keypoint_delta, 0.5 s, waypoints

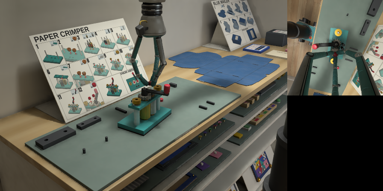R 18 348 893, -2 100 -5, -59 3 81, 10, tips 0 -11 199, 10 5 199, -10 6 199. Base. Camera 485, 0 40 92, 100 1 0

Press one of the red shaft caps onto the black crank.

R501487499493499508505499492t500515494i480491491m520487491 B500500500
